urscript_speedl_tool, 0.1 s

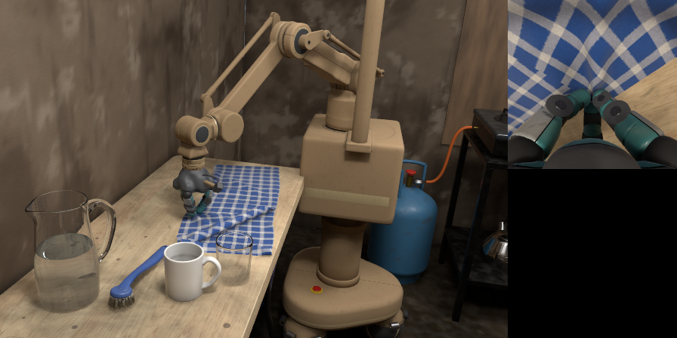R -142 561 1185, 0 100 1, -96 0 -27, 6, tips 0 -14 120, 10 6 120, -12 7 121. Camera 592, 1 35 94, 100 -4 0

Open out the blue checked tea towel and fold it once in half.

speedl(in_tool([0.017, -0.003, -0.063, 0.00, 0.00, 0.00]), a=5)
rq_move(252)
set_thumb([0.000, 0.000, 0.000])
set_index([-0.033, -0.015, -0.012])
set_middle([0.000, 0.000, 0.000])
